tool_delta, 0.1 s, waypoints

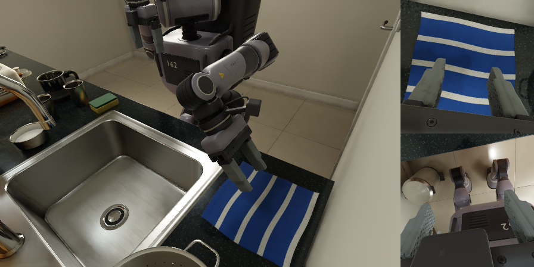R -194 243 769, 0 100 0, -80 0 61, 94. L 75 379 311, 49 78 -38, -60 -1 -80, 56. Camera 1378, -6 64 77, 100 9 0

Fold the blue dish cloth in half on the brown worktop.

L480531543498502501500
